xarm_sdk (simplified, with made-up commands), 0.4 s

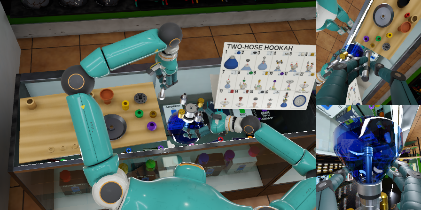R 407 32 87, 8 91 -42, -100 8 -2, 90, tips 0 -52 146, 12 62 148, -12 49 147. L 422 164 278, 1 0 -100, 62 78 0, 2, tips 0 10 145, 12 -9 146, -12 -9 146. Base. Camera -257 95 1190, 54 6 -84, 22 -97 7
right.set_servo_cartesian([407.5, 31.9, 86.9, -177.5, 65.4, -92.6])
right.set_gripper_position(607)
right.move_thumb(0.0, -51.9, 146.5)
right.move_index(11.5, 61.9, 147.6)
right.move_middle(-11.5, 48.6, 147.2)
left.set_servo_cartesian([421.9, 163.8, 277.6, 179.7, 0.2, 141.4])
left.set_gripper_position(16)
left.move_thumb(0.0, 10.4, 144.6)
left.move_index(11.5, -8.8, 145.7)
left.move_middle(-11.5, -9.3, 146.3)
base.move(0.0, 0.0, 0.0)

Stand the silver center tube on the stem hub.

right.set_servo_cartesian([407.3, 32.8, 78.1, -178.2, 64.7, -92.9])
right.set_gripper_position(507)
right.move_thumb(0.0, -34.7, 146.4)
right.move_index(11.5, 47.5, 149.7)
right.move_middle(-11.5, 34.8, 146.7)
left.set_servo_cartesian([414.1, 70.7, 298.1, 180.1, 0.5, 169.4])
left.set_gripper_position(0)
left.move_thumb(0.0, 4.3, 142.0)
left.move_index(11.5, -4.3, 143.9)
left.move_middle(-11.5, -3.4, 144.0)
base.move(-0.1, 0.0, 0.0)
